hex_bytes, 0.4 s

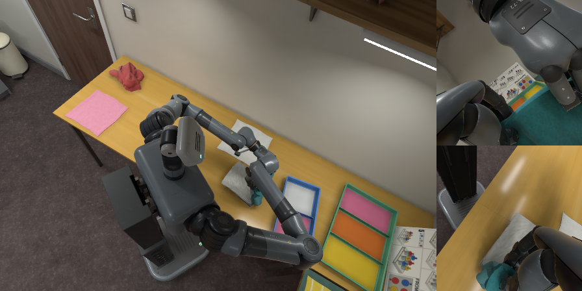R 315 1112 416, 44 83 -34, -66 55 51, 5, tips 16 37 123, 25 58 125, 6 58 125, -13 54 120. L 384 1110 516, 42 85 -32, -67 53 52, 5, tips 18 -40 122, 25 -63 126, 6 -62 125, -13 -55 122. Base. Camera 2115, 10 86 50, 99 -11 0

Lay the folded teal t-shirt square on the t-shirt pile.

81396E7EC8658057F4FFF80080080080080080080080080080080080081396D810800800800FFF800800800800800800800800800800800800800800800
